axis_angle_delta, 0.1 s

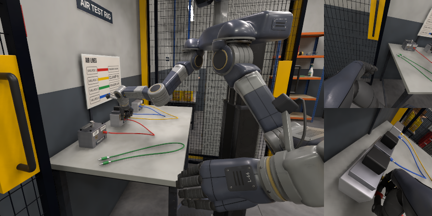R 493 -389 42, 11 8 -99, -31 -94 -11, 0, tips 17 36 106, 19 57 108, 6 45 63, -10 43 55, -22 42 51. L 257 471 191, -9 -71 -69, -99 13 0, 96, tips 15 12 123, 21 -106 124, 4 -106 125, -13 -107 122, -28 -104 102. Base. Camera 404 766 430, -15 -96 -26, -99 15 0

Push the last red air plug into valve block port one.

right position: 0.4 0.0 0.0; rotation: 0.53 -0.47 0.70 0.1; gripper: 0.0; thumb: 0.4 2.2 -1.5; index: 0.5 -2.1 -1.6; middle: 0.0 0.0 0.0; ring: 0.0 0.0 0.0; little: 0.0 0.0 -0.1
left rotation: 1.00 -0.02 0.05 0.1
base: 0.0 0.0 0.0
